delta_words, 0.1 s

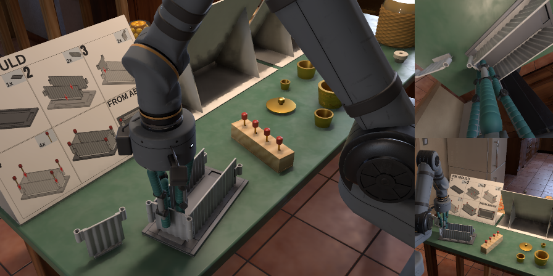R -77 555 549, 0 100 0, 49 0 87, 18. Base. Camera 614, -1 58 81, 100 2 0

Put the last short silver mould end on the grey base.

R right 0 open 10
